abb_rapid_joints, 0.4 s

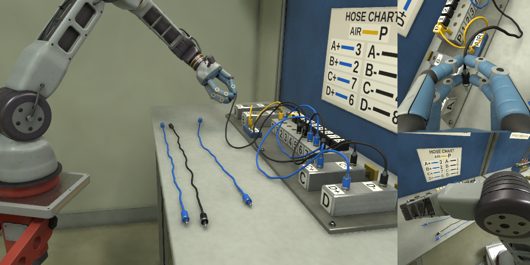R joints 31 35 92 -63 57 -120, 769 -495 131, -21 -74 -64, -67 58 -46, 0, tips 18 -6 148, 18 8 147, -18 16 147, -18 -9 147. Torso joints 330. Base. Camera -469 -620 402, 93 18 -32, 19 -98 0
MoveAbsJ [30.9,35.0,92.0,-62.5,57.3,-120.4], vmax, fine, tool0;
g_MoveTo 0.0;
Set_thumb [18.4,-5.9,147.9];
Set_index [18.4,8.0,147.4];
Set_middle [-18.4,16.0,147.1];
Set_ring [-18.4,-9.0,147.3];
Set_torso [330.0];
Set_base [0.0,0.0,0.0];

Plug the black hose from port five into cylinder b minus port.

MoveAbsJ [31.2,42.8,90.7,-93.9,61.3,-121.8], vmax, fine, tool0;
Set_thumb [18.3,8.8,140.5];
Set_index [18.4,-11.8,137.3];
Set_middle [-18.4,-3.8,139.3];
Set_ring [-18.4,11.1,137.7];
